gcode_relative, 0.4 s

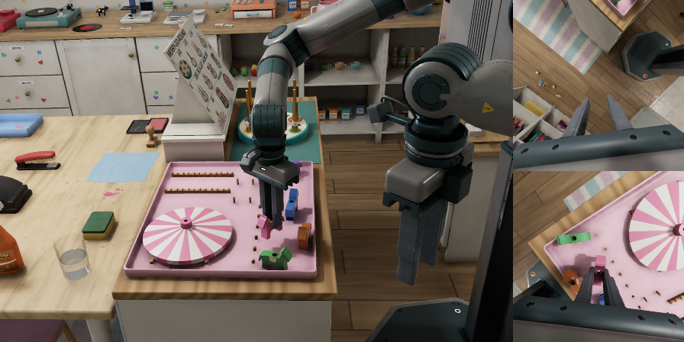R 535 -24 832, 0 0 -100, 65 -76 0, 20. L 397 474 1094, 0 0 -100, -78 -63 0, 42. Base. Camera 647 1000 1570, -7 -86 -50, -99 11 -5

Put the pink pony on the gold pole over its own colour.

T1 G91 G1 X-6.4 Y-56.1 Z62.2 A0.1 B0.3 C-4.1 S0.0
